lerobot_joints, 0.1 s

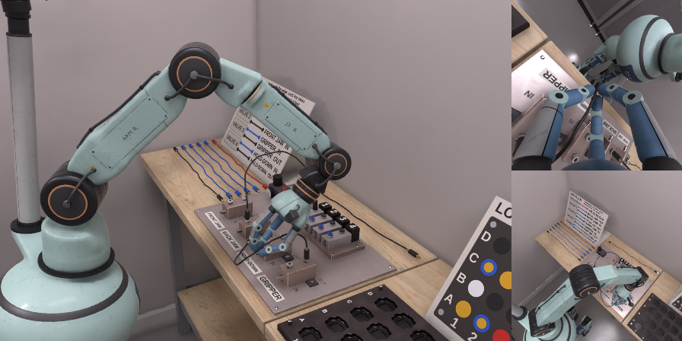R joints 34 34 91 -8 88 -135, 276 -255 103, -64 19 -74, -11 94 33, 5, tips 0 -10 147, 9 6 147, -9 5 146. Torso joints 255. Camera -279 -1015 755, 53 73 -44, 81 -59 -2
{"j1.pos": 33.6, "j2.pos": 34.2, "j3.pos": 90.9, "j4.pos": -7.5, "j5.pos": 87.9, "j6.pos": -135.3, "grip.pos": 3, "thumb_x.pos": 0.0, "thumb_y.pos": -10.3, "thumb_z.pos": 146.6, "index_x.pos": 9.2, "index_y.pos": 5.7, "index_z.pos": 146.8, "middle_x.pos": -9.1, "middle_y.pos": 4.6, "middle_z.pos": 146.2, "t1.pos": 255.0}

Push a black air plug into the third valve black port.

{"j1.pos": 34.0, "j2.pos": 34.4, "j3.pos": 90.9, "j4.pos": -6.7, "j5.pos": 88.6, "j6.pos": -134.7, "grip.pos": 3, "thumb_x.pos": 0.0, "thumb_y.pos": -9.6, "thumb_z.pos": 146.3, "index_x.pos": 8.8, "index_y.pos": 4.9, "index_z.pos": 146.5, "middle_x.pos": -9.0, "middle_y.pos": 4.4, "middle_z.pos": 146.2, "t1.pos": 255.0}
